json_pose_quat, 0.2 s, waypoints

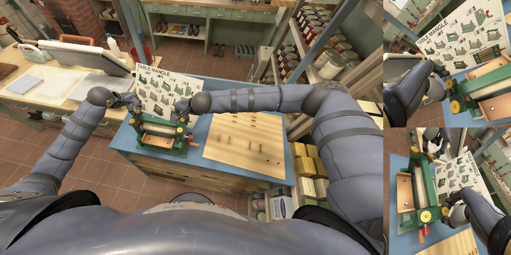R 483 67 221, 0 0 -100, 75 66 0, 22, tips 15 28 124, 24 66 125, 6 64 126, -10 40 66, -22 39 59. L 518 294 222, 0 -1 -100, -100 7 0, 22, tips 15 -27 124, 24 -64 126, 6 -65 125, -10 -40 66, -22 -39 59. Base. Camera 118 5 746, 52 3 -85, 6 -100 0
{"right": {"position": [0.483, 0.067, 0.221], "rotation": [0.000, 0.415, 0.910, 0.001], "gripper": 0.022, "thumb": [0.015, 0.028, 0.124], "index": [0.024, 0.066, 0.125], "middle": [0.006, 0.064, 0.126], "ring": [-0.010, 0.040, 0.066], "little": [-0.022, 0.039, 0.059]}, "left": {"position": [0.518, 0.294, 0.222], "rotation": [0.002, 0.682, -0.731, 0.002], "gripper": 0.022, "thumb": [0.015, -0.027, 0.124], "index": [0.024, -0.064, 0.126], "middle": [0.006, -0.065, 0.125], "ring": [-0.010, -0.040, 0.066], "little": [-0.022, -0.039, 0.059]}, "base": [0.000, 0.000, 0.000]}

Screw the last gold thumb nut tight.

{"right": {"gripper": 0.020, "thumb": [0.015, 0.027, 0.124], "index": [0.024, 0.061, 0.125], "middle": [0.006, 0.063, 0.125]}, "left": {"position": [0.518, 0.294, 0.221], "rotation": [0.002, 0.682, -0.731, 0.001], "gripper": 0.018, "thumb": [0.015, -0.030, 0.124], "index": [0.023, -0.062, 0.125], "little": [-0.021, -0.039, 0.059]}}
